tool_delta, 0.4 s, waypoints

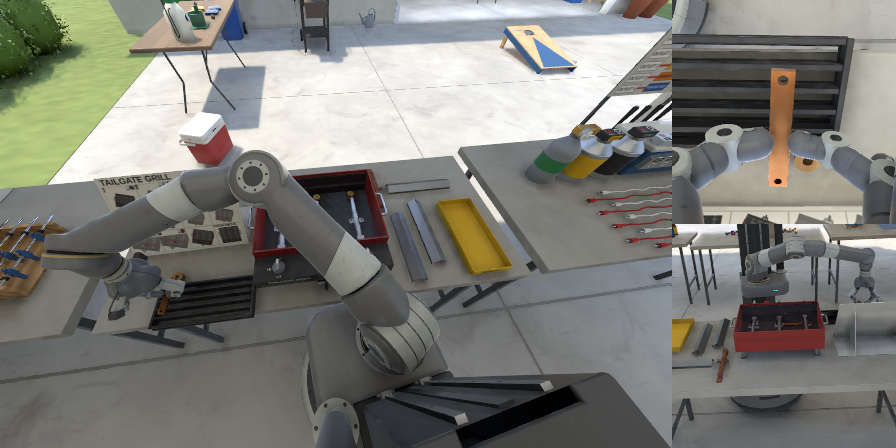R -514 675 213, 0 100 0, -100 0 -9, 10, tips 0 -20 158, 30 107 171, 0 13 160, -30 96 176. Base. Head -15 55. Camera 773, 0 82 57, 100 0 0

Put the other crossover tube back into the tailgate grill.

R454375409500500540490t500507496i500500500m500489494r500500500 B500500500 E499500
